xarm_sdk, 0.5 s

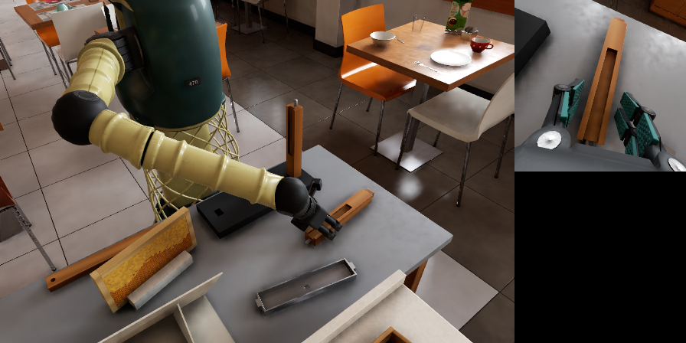R 829 86 39, -10 57 -82, 99 17 0, 64. Base. Camera 1356 -397 810, -68 37 -64, 51 86 -5
arm.set_servo_cartesian([829.4, 85.6, 39.0, -179.9, -35.1, 99.5])
arm.set_gripper_position(484)
base.move(0.0, 0.0, 0.0)

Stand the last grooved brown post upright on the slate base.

arm.set_servo_cartesian([829.1, 85.7, 32.7, -179.9, -35.1, 99.3])
arm.set_gripper_position(180)
base.move(0.2, 0.0, 0.0)
